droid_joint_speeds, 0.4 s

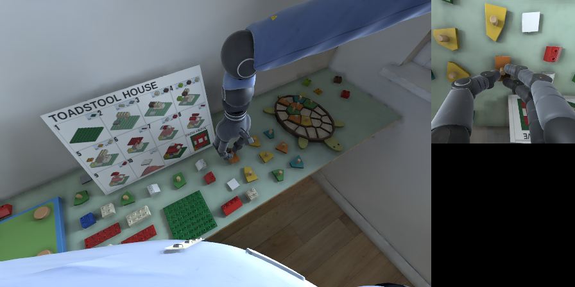R joints 107 14 -110 129 -68 4 73, 499 45 43, -1 0 -100, -65 76 0, 4, tips 0 -16 177, 15 11 178, -15 10 177. Torso joints 606. Base. Camera 127 13 611, 56 13 -82, 22 -97 0

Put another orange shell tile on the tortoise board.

[0.09, 0.03, 0.05, 0.02, -0.01, 0.11, 0.02, 1.00, 0.000, 0.000, 0.000, 0.000, 0.000, 0.000, 0.000, 0.000, 0.000, 0.005, 0.000, 0.000, 0.000]
